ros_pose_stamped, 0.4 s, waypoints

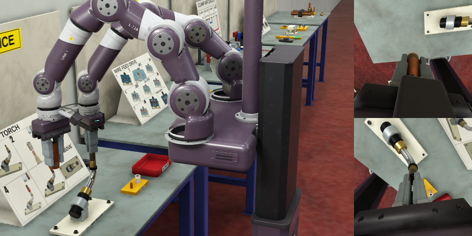R 456 34 1014, 0 -1 -100, 85 -52 0, 8. L 424 292 1082, 0 0 -100, -30 -95 0, 25. Base. Camera -404 1474 1668, 34 -88 -32, -93 -36 -1
right_pose: {position: {x: 0.4557, y: 0.0343, z: 1.0145}, orientation: {x: 0.873, y: 0.488, z: -0.003, w: 0.001}}
right_gripper: {position: 0.0083}
left_pose: {position: {x: 0.4244, y: 0.2920, z: 1.0823}, orientation: {x: 0.988, y: -0.153, z: 0.001, w: 0.000}}
left_gripper: {position: 0.0248}
base: {forward: 0.0000, left: 0.0000, turn_left: 0.000}

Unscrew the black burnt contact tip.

right_pose: {position: {x: 0.4558, y: 0.0348, z: 1.0155}, orientation: {x: 0.810, y: 0.586, z: -0.001, w: 0.000}}
right_gripper: {position: 0.0000}
left_pose: {position: {x: 0.4243, y: 0.2923, z: 1.0826}, orientation: {x: 0.988, y: -0.153, z: 0.001, w: -0.001}}
left_gripper: {position: 0.0000}
base: {forward: 0.0000, left: 0.0001, turn_left: 0.000}
